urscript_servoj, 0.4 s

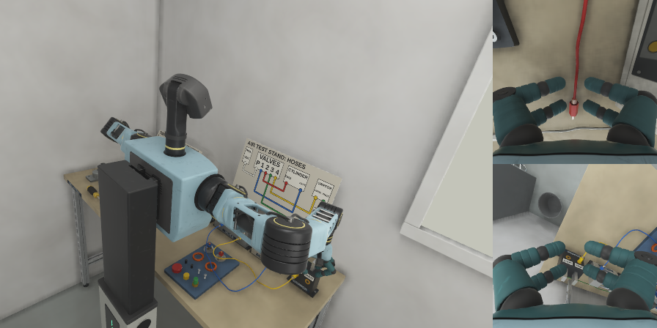R joints 58 122 -66 132 -81 76 73, 270 -448 221, 0 0 -100, -50 87 0, 22, tips 19 -19 109, 19 19 109, -19 19 109, -19 -19 109. L joints 75 89 -115 104 79 -52 -166, 327 461 4, 0 0 -100, 100 -7 0, 21, tips 19 19 109, 19 -19 109, -19 -19 109, -19 19 109. Torso joints 829. Base. Camera -439 -681 856, 72 57 -39, 66 -73 15
servoj([1.0078, 2.1214, -1.1596, 2.2959, -1.4130, 1.3233, 1.2672]) # right
rq_move(205) # right
set_thumb([0.019, -0.019, 0.109]) # right
set_index([0.019, 0.019, 0.109]) # right
set_middle([-0.019, 0.019, 0.109]) # right
set_ring([-0.019, -0.019, 0.109]) # right
servoj([1.3112, 1.5615, -2.0058, 1.8151, 1.3721, -0.8990, -2.8887]) # left
rq_move(206) # left
set_thumb([0.019, 0.019, 0.109]) # left
set_index([0.019, -0.019, 0.109]) # left
set_middle([-0.019, -0.019, 0.109]) # left
set_ring([-0.019, 0.019, 0.109]) # left
set_torso([0.829])
set_base([0.000, 0.000, 0.0000])

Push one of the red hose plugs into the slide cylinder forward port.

servoj([1.0074, 2.1201, -1.1586, 2.2958, -1.4133, 1.3243, 1.2687]) # right
rq_move(204) # right
set_index([0.019, 0.020, 0.109]) # right
servoj([1.2851, 1.5278, -2.0196, 1.7817, 1.3694, -0.8563, -2.8795]) # left
rq_move(207) # left
set_base([0.000, 0.000, 0.0003])
